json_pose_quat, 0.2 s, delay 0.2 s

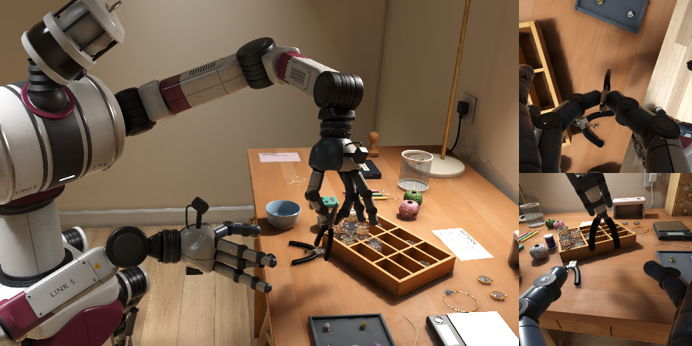R 726 130 100, 57 81 -11, 82 -58 -1, 80, tips 0 -50 145, 23 98 133, 0 48 146, -23 103 129. L 802 248 138, 20 -31 -93, -53 -83 16, 2, tips 0 9 144, 23 -78 145, 0 -10 146, -23 -79 145. Camera 1234 -459 576, -60 70 -39, 76 65 0
{"right": {"position": [0.726, 0.130, 0.100], "rotation": [0.309, -0.662, -0.341, -0.592], "gripper": 0.080, "thumb": [0.000, -0.050, 0.145], "index": [0.023, 0.098, 0.133], "middle": [0.000, 0.048, 0.146], "ring": [-0.023, 0.103, 0.129]}, "left": {"position": [0.802, 0.248, 0.138], "rotation": [0.123, 0.947, -0.260, 0.141], "gripper": 0.002, "thumb": [0.000, 0.009, 0.144], "index": [0.023, -0.078, 0.145], "middle": [0.000, -0.010, 0.146], "ring": [-0.023, -0.079, 0.145]}}

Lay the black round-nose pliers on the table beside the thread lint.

{"right": {"position": [0.721, 0.124, 0.102], "rotation": [0.310, -0.662, -0.341, -0.591], "index": [0.023, 0.102, 0.129], "middle": [0.000, 0.048, 0.147], "ring": [-0.023, 0.102, 0.129]}, "left": {"position": [0.802, 0.249, 0.138], "gripper": 0.000, "thumb": [0.000, -0.006, 0.137], "middle": [0.000, 0.012, 0.134]}}
